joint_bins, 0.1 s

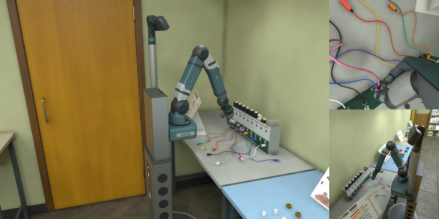R joints -4 17 141 -10 -107, 482 -4 143, 61 -53 -59, 6 77 -63, 0, tips 17 36 123, 16 56 124, 7 45 63. Torso joints 716. Base. Camera -425 -1480 812, 24 92 -30, 96 -26 -3

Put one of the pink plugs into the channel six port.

122 143 122 115 125 0 128 128 128 128 128 128 128 128 128 128 128 128 128
